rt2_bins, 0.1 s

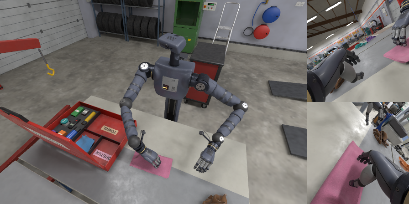R 593 51 35, 1 1 -100, -7 100 1, 76, tips 15 1 124, 21 92 126, 4 92 126, -13 92 121, -28 93 108. L 541 335 88, 52 -27 -81, -81 15 -57, 35, tips 15 -22 124, 21 -72 125, 4 -72 125, -13 -72 122, -28 -75 110. Base. Camera 1011 229 982, -69 -28 -67, -38 92 1

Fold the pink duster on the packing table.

0 128 128 128 128 128 128 54 128 128 128 128 128 128 128 128 128 128 128 128 128 128 128 128 128 128 128 128 128 162 128 128 128 128 128 128 128 128 128 128 128 128 128 128 128 128 128 128
